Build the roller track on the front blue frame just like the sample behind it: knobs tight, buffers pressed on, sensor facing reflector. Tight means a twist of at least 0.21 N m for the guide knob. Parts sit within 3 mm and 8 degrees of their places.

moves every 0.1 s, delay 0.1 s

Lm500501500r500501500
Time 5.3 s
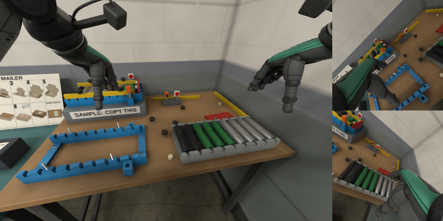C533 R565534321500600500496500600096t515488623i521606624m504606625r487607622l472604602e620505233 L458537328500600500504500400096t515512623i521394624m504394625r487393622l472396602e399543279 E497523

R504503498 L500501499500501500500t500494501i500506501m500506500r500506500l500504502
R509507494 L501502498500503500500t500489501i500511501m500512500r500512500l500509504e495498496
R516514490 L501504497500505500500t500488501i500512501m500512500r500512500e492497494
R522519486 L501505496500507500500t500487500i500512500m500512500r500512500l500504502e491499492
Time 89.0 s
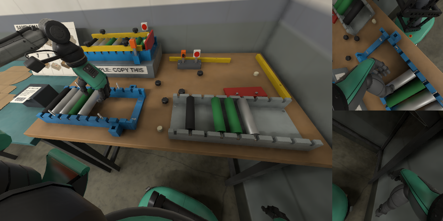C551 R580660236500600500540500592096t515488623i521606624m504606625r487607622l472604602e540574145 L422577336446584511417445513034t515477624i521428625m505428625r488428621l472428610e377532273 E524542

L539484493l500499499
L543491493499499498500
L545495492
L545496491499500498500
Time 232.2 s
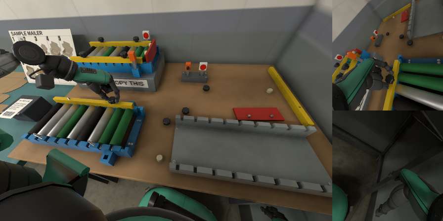C551 R580662236500600500540500592096t515488623i521606624m504606625r487607622l472604602e540575146 L442577331499600500414500450005t497466625i532437625m507456570r490459563l479460557e374532251 E524542

Lt514509500i487491500
Lt518508500i483493500
Lt514503499i488498500
Lt507496498i494504499
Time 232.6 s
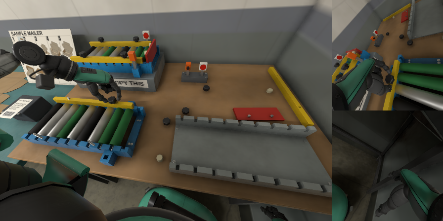C551 R580662236500600500540500592096t515488623i521606624m504606625r487607622l472604602e540575146 L442577331500600500414500450018t510475625i521428625m507456570r490459563l479460557e374532251 E524542

Lt502490498i499510499
Lt500488498i501513498
Lt498490498i502511498
Lt497490498
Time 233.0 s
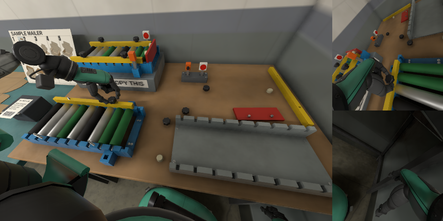C551 R581662236500600500540500592096t515488623i521606624m504606625r487607622l472604602e540575146 L442577331500600500414500450013t516471624i515432625m507456570r490459563l479460557e374532251 E524542

Lt496490498i504510498
Lt495489498i505511497
Lt494488498i506512497
Lt494487498i506513497
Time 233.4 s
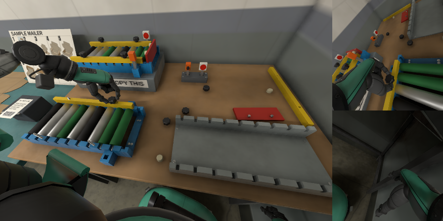C551 R580662236500600500540500592096t515488623i521606624m504606625r487607622l472604602e540575146 L442577331500600500414500450012t513471625i519432625m507456570r490459563l479460557e374532251 E524542

Lt494485498i505513497
L500501500500500500500t495485498i503513497
Lt497485498i500513497
Lt493497499i503502500
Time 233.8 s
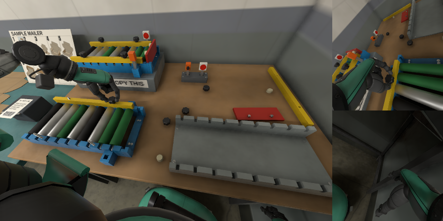C551 R580662236500600500540500592096t515488623i521606624m504606625r487607622l472604602e540575146 L442577331499600500414499449007t505468626i529437625m507456570r490459563l479460557e374532252 E524542

Lt492499499i505499500
Lt493500499i504497500
Lt501505500i498494500
Lt510508500i490492500
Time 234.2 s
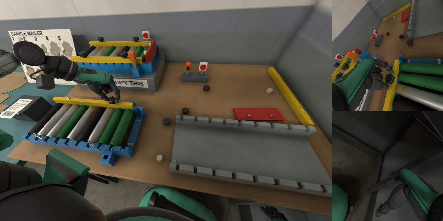C551 R580662236500600500540500592096t515488623i521606624m504606625r487607622l472604602e540575146 L442577331499600500414500449007t497468625i533436625m507456570r490459563l479460557e374532251 E524542

Lt517508500i484492500
Lt516506499i485495500
Lt510500499i491502500
Lt504492498i497509499
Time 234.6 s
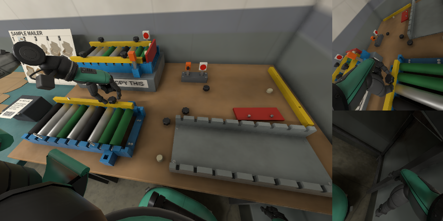C551 R580662236500600500540500592096t515488623i521606624m504606625r487607622l472604602e540575146 L442577331500600500414500450019t515475625i516427625m507456570r490459563l479460557e374532251 E524542

Lt501488498i501513498
Lt498489498i502511498
Lt497490498
Lt496490498i503511498
Lt495490498i504511497
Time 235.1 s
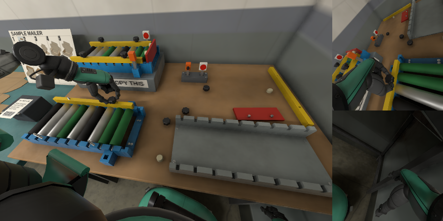C551 R580662236500600500540500592096t515488623i521606624m504606625r487607622l472604602e540575146 L442577331500600500414500450012t515471624i515432625m507456570r490459563l479460557e374532251 E524542

Lt494489498i506512497
Lt493487498i507513497
Lt492486498i506513497
Lt493485498i504514497
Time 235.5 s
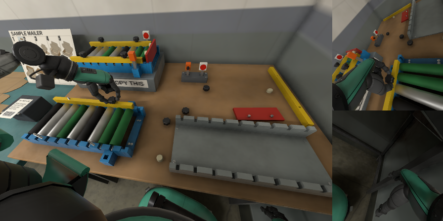C551 R580662236500600500540500592096t515488623i521606624m504606625r487607622l472604602e540575146 L442577331500600500414500449011t512471625i524434625m507456570r490459563l479460557e374532251 E524542

Lt494484497i501513497
Lt489495498i503502500
Lt488497498i504498500
Lt489498498i504497500
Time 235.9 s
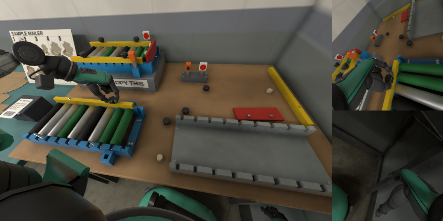C550 R580662236500600500540500592096t515488623i521606624m504606625r487607622l472604602e540575146 L442577331499600500414499449006t503468625i530438625m507456570r490459563l479460557e374532251 E524542

Lt498503500i501495500
L500499500t507507500i494492500
Lt515509500i486492500
Lt517507500i483494500
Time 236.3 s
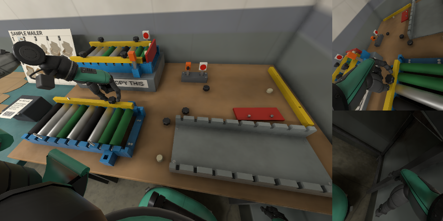C551 R581662236500600500540500592096t515488623i521606624m504606625r487607622l472604602e540575146 L442577331500600500414500450012t502471625i528431625m507456570r490459563l479460557e374532251 E524542

Lt513502499i489499500
Lt506495499i495506500
Lt502489498i500512499
Lt500488498i501513498
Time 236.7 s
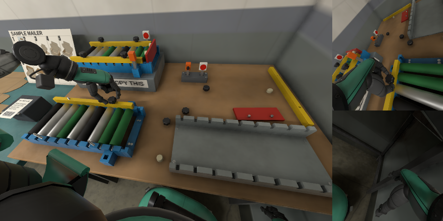C551 R580662236500600500540500592096t515488623i521606624m504606625r487607622l472604602e540575146 L442577331500600500414500450015t516473624i514430625m507456570r490459563l479460557e374532251 E524542

Lt498490498i502511497
Lt497490498i503510497
Lt496490498i504511497
Lt494489498i505511498
Lt493487498i506512498
Lt492486498i506513497
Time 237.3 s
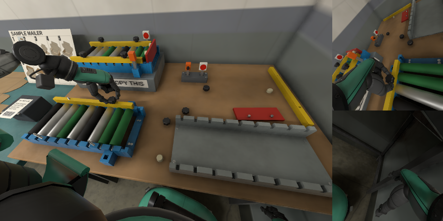C551 R581662236500600500540500592096t515488623i521606624m504606625r487607622l472604602e540575146 L442577331500600500414500449012t515471625i518432625m507456570r490459563l479460557e374532251 E524542

Lt492485498i505514497
L500500501t493484498i502514497
Li500513497
Lt489496498i504500500
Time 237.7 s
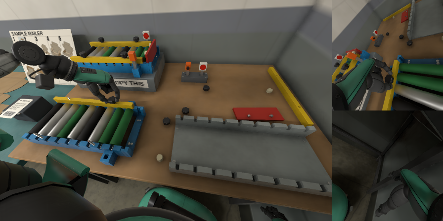C550 R580662237500600500540500592096t515488623i521606624m504606625r487607622l472604602e540575147 L442577331499600500414499449008t509470626i527437625m507456570r490459563l479460557e374532252 E524542

Lt487498498i505497500
Lt491500498i503496500
Lt502505499i497493500
Lt512508500i489492500
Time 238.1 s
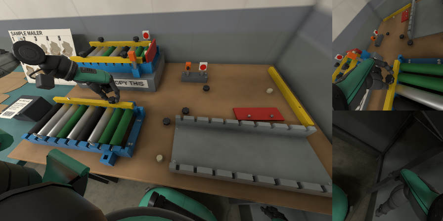C551 R580662236500600500540500592096t515488623i521606624m504606625r487607622l472604602e540575146 L442577331499600500414499449007t497468625i532436625m507456570r490459563l479460557e374532251 E524542

Lt518508500i484493500
L500499500t515504500i486497500
Lt509498499i493503499
Lt503491498i499509498
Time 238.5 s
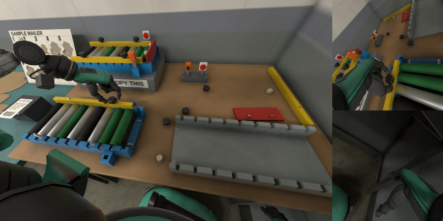C551 R580662236500600500540500592096t515488623i521606624m504606625r487607622l472604602e540575146 L442577331500600500414500450019t514475625i517428625m507456570r490459563l479460557e374532252 E524542

Lt501488498i501512498
Lt498489498i502511498
Lt497490498
Lt496490498i503510498
Lt495489498i504511498
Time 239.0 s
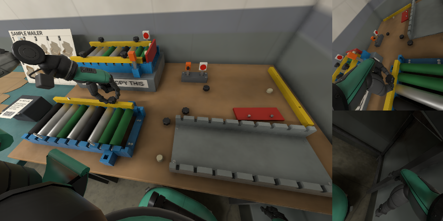C551 R580662236500600500540500592096t515488623i521606624m504606625r487607622l472604602e540575146 L442577331500600500414500450013t515472624i516432625m507456570r490459563l479460557e374532251 E524542

Lt494488498i506511498
Lt492487497i506512497
Lt492485497i506513497
Lt492484497i503513497
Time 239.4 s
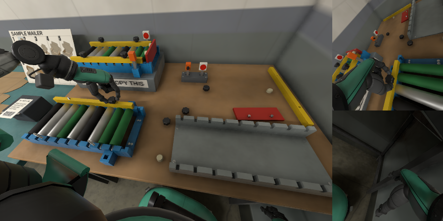C551 R580662236500600500540500592096t515488623i521606624m504606625r487607622l472604602e540575146 L442577331500600500414499449011t512471625i523434625m507456570r490459563l479460557e374532252 E524542

Li501513497
Lt489495498i504502500
Lt487497498i505498500
Lt489498498i504497500
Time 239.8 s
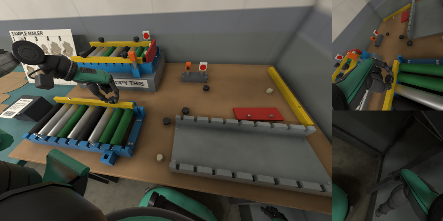C550 R580662236500600500540500592096t515488623i521606624m504606625r487607622l472604602e540575146 L442577331499600500414500449006t503468625i530438625m507456570r490459563l479460557e374532251 E524542

Lt499503500i500494500
Lt509508500i492492500
L500499499t516509500i485492500
Lt517507500i484495500
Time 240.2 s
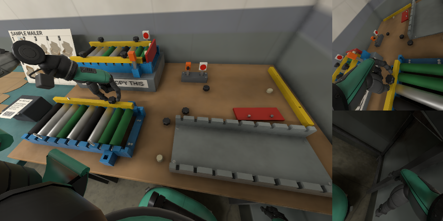C551 R581662236500600500540500592096t515488623i521606624m504606625r487607622l472604602e540575146 L442577331500600500414500450013t503472625i527431625m507456570r490459563l479460557e374532252 E524542

Lt511501499i490500500
Lt505493499i497507500
Lt501488498i500512498
Lt498488498i501512498
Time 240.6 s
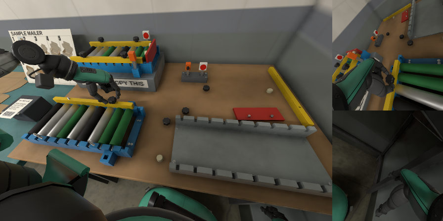C551 R580662236500600500540500592096t515488623i521606624m504606625r487607622l472604602e540575146 L442577331500600500414500450014t517473624i515431625m507456570r490459563l479460557e374532251 E524542

hold
Lt497490498i503510498
Lt496490498i505511498
Lt494489498i506511497
Lt493487498i506512497
Lt492486498i505513497
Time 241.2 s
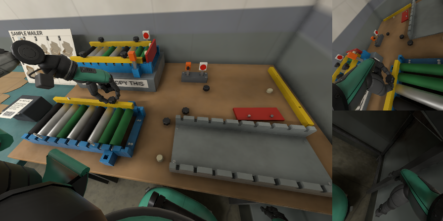C551 R581662236500600500540500592096t515488623i521606624m504606625r487607622l472604602e540575146 L442577331500600500414500449012t515471625i519432625m507456570r490459563l479460557e374532251 E524542

Lt493485498i504514497
Lt494484497i502513497
Lt489494498i504503500
Lt488496498i504499500
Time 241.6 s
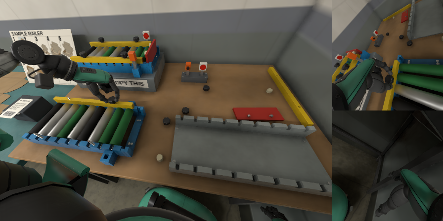C550 R580662237500600500540500592096t515488623i521606624m504606625r487607622l472604602e540575147 L442576331499600500414499449008t509470626i528438625m507456570r490459563l479460557e374532252 E524542

Lt488498498i505497500
Lt497502499i502496500
L500499500t505507500i495493500
Lt514509500i487492500
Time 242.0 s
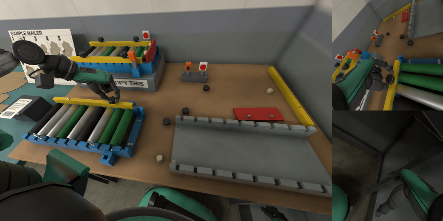C551 R580662236500600500540500592096t515488623i521606624m504606625r487607622l472604602e540575146 L442577331499600500414499450007t497468624i533436625m507456570r490459563l479460557e374532251 E524542

Lt517508500i483493500
Lt514503500i488498500
Lt507496499i494504499
Lt502489498i499511498
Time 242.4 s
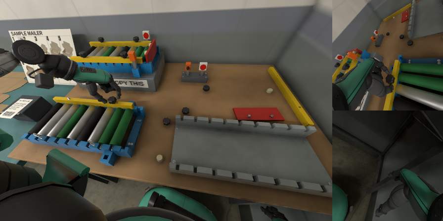C551 R580662236500600500540500592096t515488623i521606624m504606625r487607622l472604602e540575146 L442576331500600500414500450020t514476624i516427625m507456570r490459563l479460557e374532251 E524542

Lt501487498i501513498
Lt498490498
Lt497490498i502510498
Lt496490498i504510498
Lt495489498i505511498
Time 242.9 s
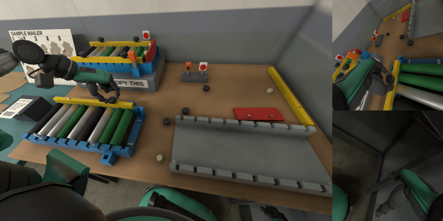C551 R580662236500600500540500592096t515488623i521606624m504606625r487607622l472604602e540575146 L442576331500600500414500450013t515472624i515432625m507456570r490459563l479460557e374532252 E524542

Lt493488498i506512498
Lt492486498i506513497
Lt492485498i505514497
Lt493484498i503514497
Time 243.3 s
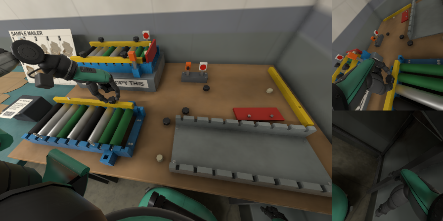C551 R580662236500600500540500592096t515488623i521606624m504606625r487607622l472604602e540575146 L442576331500600500414500449011t511471626i524434625m507456570r490459563l479460557e374532252 E524542

Li501513497
Lt490495498i504501500
Lt490498498i505498500
Lt493500499i504497500
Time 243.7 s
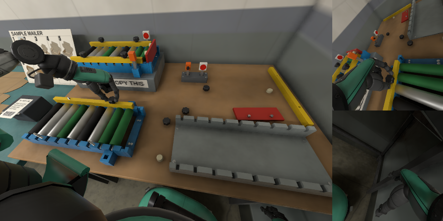C551 R580662236500600500540500592096t515488623i521606624m504606625r487607622l472604602e540575146 L442576331499600500414499449006t501468625i531438625m507456570r490459563l479460557e374532251 E524542

Lt501505499i498494500
Lt510508500i490491500
Lt517508500i484492500
Lt516506500i485495500
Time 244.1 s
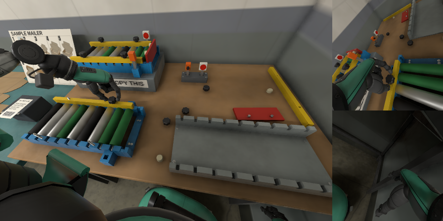C551 R581662236500600500540500592096t515488623i521606624m504606625r487607622l472604602e540575146 L442576331500600500414500450014t504472625i526430625m507456570r490459563l479460557e374532252 E524542

Lt510499499i491502499
Lt504492498i498508499
Lt501488497i501513498
Lt498489498i502511498
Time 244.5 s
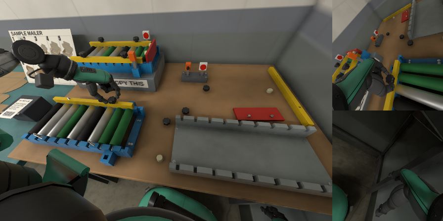C551 R581662236500600500540500592096t515488623i521606624m504606625r487607622l472604602e540575146 L442576331500600500414500450014t517472624i515431625m507456570r490459563l479460557e374532251 E524542

Lt497490498
Lt496490498i502510498
Lt495489498i504511498
Lt494488498i506511498
Lt493487498i507512497
Lt492486498i505513497
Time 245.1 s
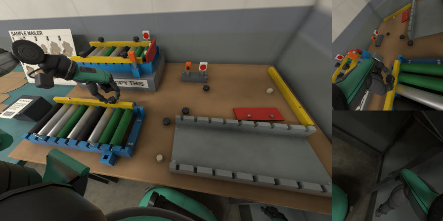C551 R580662236500600500540500592096t515488623i521606624m504606625r487607622l472604602e540575146 L442576331500600500414500449012t514471625i520432625m507456570r490459563l479460557e374532251 E524542

Lt492485498i503514497
Lt493484497i501513497
Lt496487498i500510498
Lt493491498i501504499
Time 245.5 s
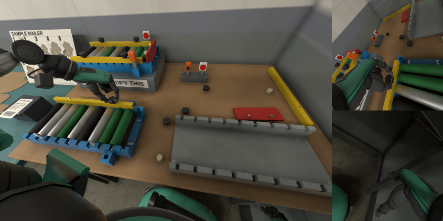C550 R580662236500600500540500592096t515488623i521606624m504606625r487607622l472604602e540575147 L442576331499600500414499449008t508470626i528438625m507456570r490459563l479460557e374532252 E524542

Lt489496498i504499500
Lt490499498i505497500
Lt497503499i500494500
Lt507508499i493492500
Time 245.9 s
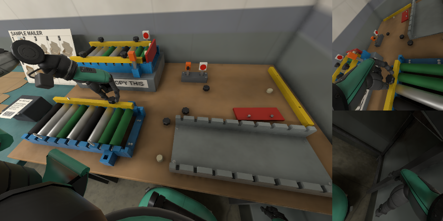C551 R580662236500600500540500592096t515488623i521606624m504606625r487607622l472604602e540575146 L442576331499600500414500449006t497467625i533436625m507456570r490459563l479460557e374532251 E524542

Lt514509500i486492500
Lt515507500i485494500
Lt499499500i501501500
Lt503502500i497501500m500500504r500500502l500501501
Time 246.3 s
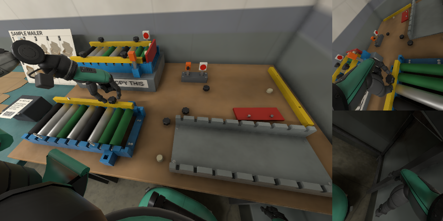C551 R580662236500600500540500592096t515488623i521606624m504606625r487607622l472604602e540575146 L442576331500600500414500450019t512476625i518427625m507456570r490459563l479460557e374532252 E524542

Lt504503499i496501500r500501503l500501503
hold
Lt503504500i497498500
hold
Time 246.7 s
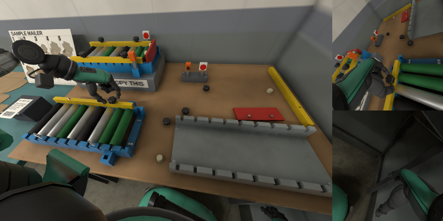C551 R580662236500600500540500592096t515488623i521606624m504606625r487607622l472604602e540575146 L442576331500600500414500450021t515478624i515428625m507456574r490460565l479461559e374532252 E524542

L500500500
L500501500
hold
hold
L500500500
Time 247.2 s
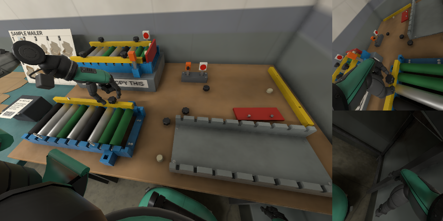C551 R580662236500600500540500592096t515488623i521606624m504606625r487607622l472604602e540575146 L442577331500600500414500450024t515480625i515427625m507456574r490460565l479461560e374532251 E524542

hold
L500501500
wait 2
L500501500
hold
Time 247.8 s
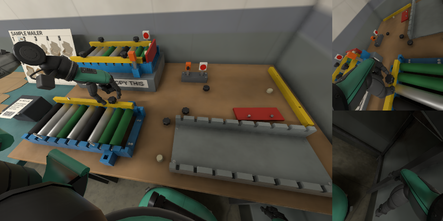C551 R580662236500600500540500592096t515488623i521606624m504606625r487607622l472604602e540575146 L442577331500600500414500450024t515480625i515427625m507456574r490460565l479461560e374532251 E524542

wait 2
L500500499
hold
L500500500
hold
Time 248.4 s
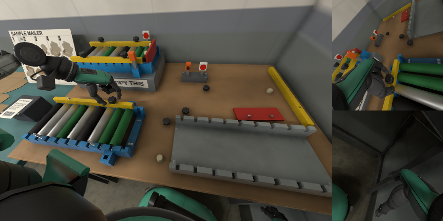C551 R580662236500600500540500592096t515488623i521606624m504606625r487607622l472604602e540575146 L442578331500600500414500450024t515480625i515427625m507456574r490460565l479461560e374532251 E524542

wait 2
L500499500
L500498500
L500497500
hold
L500498500
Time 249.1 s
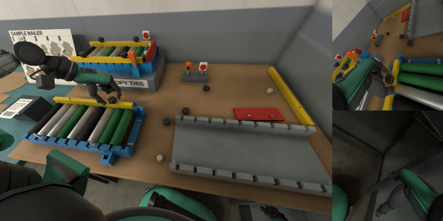C551 R580662236500600500540500592096t515488623i521606624m504606625r487607622l472604602e540575146 L442577331499600500414500450024t515480625i515427625m507456574r490460565l479461560e374532251 E524542

hold
hold
hold
Lt500494500i500504500
hold
